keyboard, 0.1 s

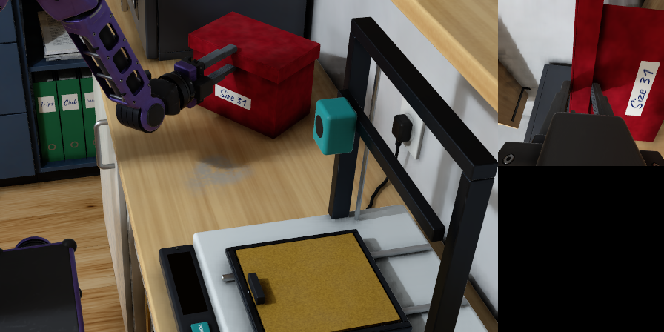R -8 735 1381, 61 -1 79, 0 100 1, 29. Camera 880, 2 58 81, 100 -4 0

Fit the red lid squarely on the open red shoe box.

> f1 x29
